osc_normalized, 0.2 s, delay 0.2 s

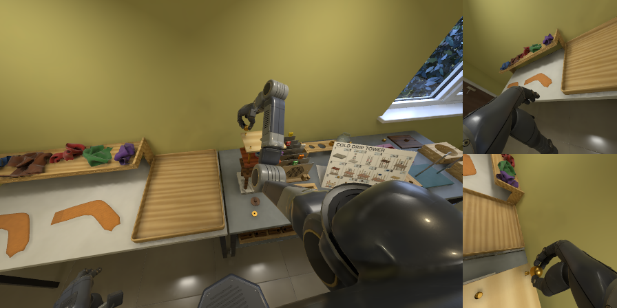R 625 -368 422, 7 -14 -99, 90 44 0, 17, tips 15 31 124, 24 62 125, 6 64 125, -10 43 56, -22 42 51. L 298 296 254, 12 4 -99, -95 -28 -13, 96, tips 15 12 123, 21 -106 124, 4 -106 125, -13 -107 122, -28 -104 102. Base. Head -26 46. Camera 106 -36 863, 63 -30 -72, -44 -90 0

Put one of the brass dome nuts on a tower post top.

[0.002, 0.003, -0.037, 0.000, 0.000, 0.000, 0.96, 0.000, 0.000, 0.000, 0.000, 0.000, 0.000, 0.000, 0.000, 0.000, 0.000, 0.000, 0.000, 0.000, 0.000, 0.000, 0.000, 0.000, 0.000, 0.000, 0.000, 0.000, -1.00, 0.000, 0.000, 0.000, 0.000, 0.000, 0.000, 0.000, 0.000, 0.000, 0.000, 0.000, 0.000, 0.000, 0.000, 0.000, 0.000, 0.000, 0.000, 0.000, 0.000]
